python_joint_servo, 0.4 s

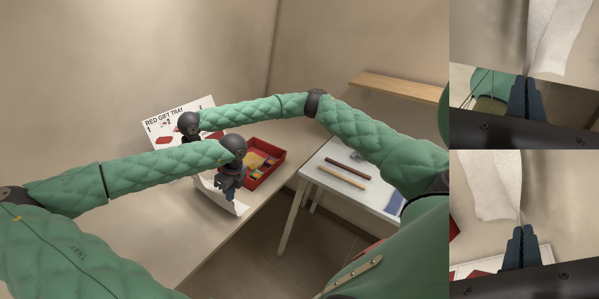R joints 89 27 -93 102 88 -87 -116, 745 15 125, 0 0 -100, -18 98 0, 2. L joints 90 30 -94 126 -93 86 106, 550 -19 125, -1 -1 -100, 17 -99 1, 2. Torso joints 624. Base. Camera 150 326 701, 64 -50 -58, -60 -80 3
right.servo_j([1.559, 0.475, -1.617, 1.782, 1.542, -1.517, -2.018])
right.gripper.move(0.002)
left.servo_j([1.570, 0.526, -1.644, 2.204, -1.619, 1.504, 1.851])
left.gripper.move(0.002)
torso.move(0.624)
base.move(0.000, 0.000, 0.000)

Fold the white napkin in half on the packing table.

right.servo_j([1.492, 0.363, -1.658, 1.729, 1.469, -1.461, -1.951])
right.gripper.move(0.001)
left.servo_j([1.508, 0.652, -1.734, 2.270, -1.746, 1.450, 1.804])
torso.move(0.627)
